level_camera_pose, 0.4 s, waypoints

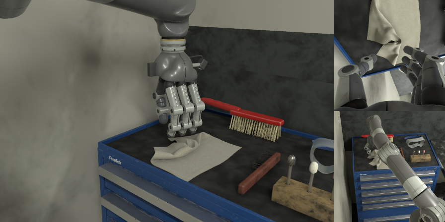R 18 271 716, 1 100 -3, 50 -3 -87, 68, tips 0 -46 176, 30 45 178, 0 45 178, -30 45 178. Camera 1321, 0 32 95, 100 -1 0
R504568429501600497550497413068t500500500i500500500m500500500r500500500

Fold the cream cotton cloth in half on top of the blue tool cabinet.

R512581430499600501573502432071t500498500i500502500m500501500r500501500
